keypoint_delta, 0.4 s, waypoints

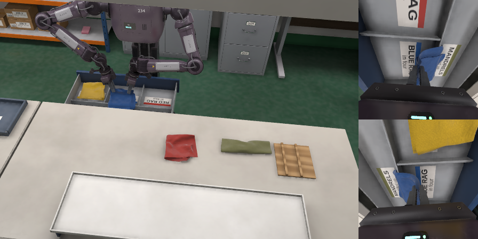R -360 1368 1560, 27 95 -14, 10 11 99, 7. L -263 1367 1549, -28 96 -9, -9 -11 -99, 7. Base. Camera 2130, 2 72 69, 100 -3 0

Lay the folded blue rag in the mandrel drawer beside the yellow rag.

R501527521501504517502499527 L502527521500504515501500524 B500500500
